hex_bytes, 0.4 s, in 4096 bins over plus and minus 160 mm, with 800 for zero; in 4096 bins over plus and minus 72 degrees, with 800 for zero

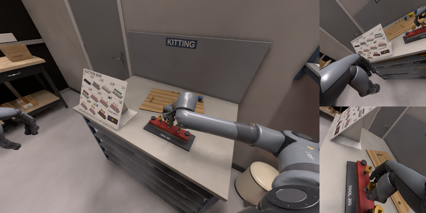R 49 458 448, 0 100 0, -36 0 93, 33, tips 16 22 124, 26 71 125, 6 71 125, -13 40 66. L -404 284 209, 0 100 0, 0 0 -100, 32, tips 17 -22 124, 26 -71 124, 6 -71 124, -13 -40 67. Base. Head -17 38. Camera 1412, 0 62 78, 100 0 0

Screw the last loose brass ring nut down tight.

7F77F269F8008017EBA968008008008028128038008008008008008008047FA801800800800AA5800800800800800800800800800800800800800800800800800
